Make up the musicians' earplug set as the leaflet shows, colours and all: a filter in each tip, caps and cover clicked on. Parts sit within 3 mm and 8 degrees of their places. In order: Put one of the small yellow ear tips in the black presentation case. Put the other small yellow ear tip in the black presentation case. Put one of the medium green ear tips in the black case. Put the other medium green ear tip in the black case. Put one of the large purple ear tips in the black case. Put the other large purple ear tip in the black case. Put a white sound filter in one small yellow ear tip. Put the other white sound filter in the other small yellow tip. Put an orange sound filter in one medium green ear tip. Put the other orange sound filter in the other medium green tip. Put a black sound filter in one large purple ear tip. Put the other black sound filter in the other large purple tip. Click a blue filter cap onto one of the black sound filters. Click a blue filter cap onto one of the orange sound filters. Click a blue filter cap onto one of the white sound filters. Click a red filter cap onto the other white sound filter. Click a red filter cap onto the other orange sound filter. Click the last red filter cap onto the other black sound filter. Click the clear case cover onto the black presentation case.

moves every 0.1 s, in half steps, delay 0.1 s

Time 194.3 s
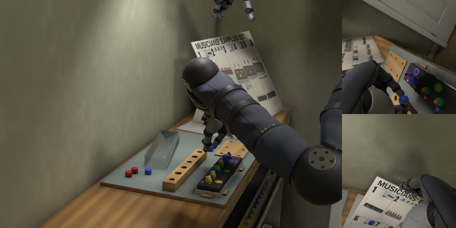C516 R545527604500600500427500568096t515488623i521606624m504606625r487607622l472604602e627503631 L527594523478593528430505429004t515468624i516442625m507455564r490457556l478458551e562576436

L511502460
L509504466t501493498i501506498
L509508474t501495499i501504499
L506512484t501496499i501503499m500501502r500501502l501501502
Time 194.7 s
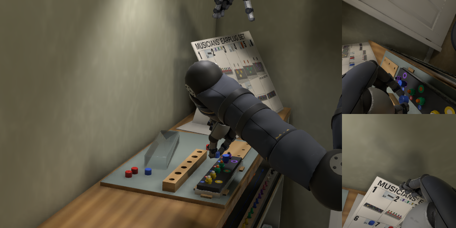C516 R545527604500600500427500568096t515488623i521606624m504606625r487607622l472604602e627503631 L529594514480594528428505431004t515468624i516442625m507455564r490457556l478458551e568576432

L502516492m500501503r500501503
L502512496m500501503r500501503l501501503
Li500504499m500500502
L500500500
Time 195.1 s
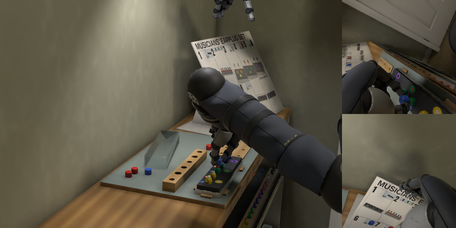C516 R545527604500600500427500568096t515488623i521606624m504606625r487607622l472604602e627503631 L530597511480594528428505431004t515468624i516441625m507456566r490458559l479459553e571577431

hold
hold
L498502500
L498504500
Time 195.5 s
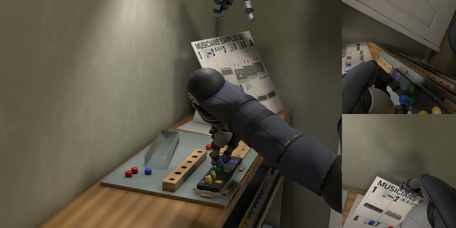C516 R545527604500600500427500568096t515488623i521606624m504606625r487607622l472604602e627503631 L530597511480594528428505431004t515468624i516441625m507456567r490458560l479459554e571577431

L498504500
L498506500
hold
hold
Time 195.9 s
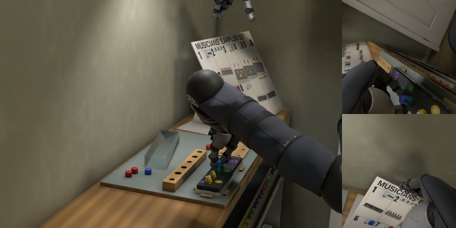C516 R545527604500600500427500568096t515488623i521606624m504606625r487607622l472604602e627503631 L530598511480594528428505431004t515468624i516441625m507456567r490458560l479459554e571577431

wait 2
L500502500
L500506500
L502506500
L502504500
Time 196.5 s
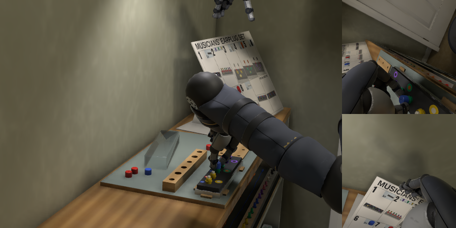C516 R545527604500600500427500568096t515488623i521606624m504606625r487607622l472604602e627503631 L530599511480594528428505431004t515468624i516441625m507456567r490458560l479459554e572577432

L500504500
L500504500
L500504500
hold
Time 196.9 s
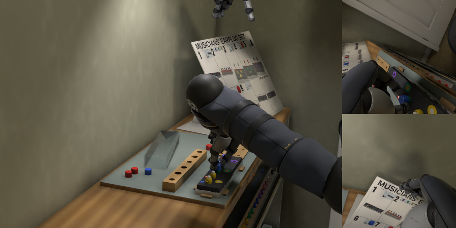C516 R545527604500600500427500568096t515488623i521606624m504606625r487607622l472604602e627503631 L530600511480594528428505431004t515468624i516441625m507456567r490458560l479459554e572578432

L500502500
hold
L500502500
hold
